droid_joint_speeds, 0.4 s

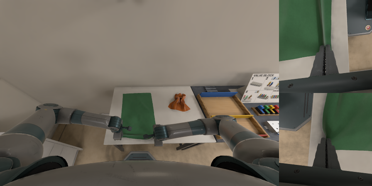R joints 38 34 -99 127 -156 89 7, 307 -120 19, 14 0 -99, 99 2 14, 2. L joints 49 37 -106 122 39 -78 7, 326 147 10, 0 0 -100, -100 -2 0, 3. Torso joints 927. Base. Head 0 52. Camera 129 0 817, 61 0 -79, 0 -100 0

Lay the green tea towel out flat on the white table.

[-0.01, 0.00, 0.00, -0.01, -0.01, -0.01, 0.00, 1.00, -0.01, -0.01, 0.00, -0.01, 0.00, 0.01, 0.00, 0.96, 0.000, 0.000, 0.000, 0.000, 0.00, 0.00]
